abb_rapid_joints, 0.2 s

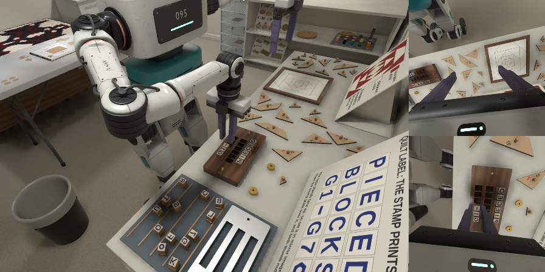R joints 79 26 -90 113 -101 89 -7, 370 -61 857, 0 0 -100, 100 5 0, 24. L joints 104 77 -81 123 -75 107 -132, 339 340 1037, 0 0 -100, 0 100 0, 128. Torso joints 353. Base. Camera 691 -540 1387, -49 56 -67, 77 63 -4
T_ROB_R: MoveAbsJ [79.0,26.2,-90.0,112.5,-101.0,89.1,-6.7], vmax, fine, tool0;
T_ROB_R: g_MoveTo 24.2;
T_ROB_L: MoveAbsJ [104.2,77.3,-81.2,122.7,-74.6,107.1,-131.9], vmax, fine, tool0;
T_ROB_L: g_MoveTo 128.0;
Set_torso [353.3];
Set_base [0.0,0.0,0.0];

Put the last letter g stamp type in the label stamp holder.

T_ROB_R: MoveAbsJ [78.7,27.1,-89.2,112.7,-101.0,89.6,0.9], vmax, fine, tool0;
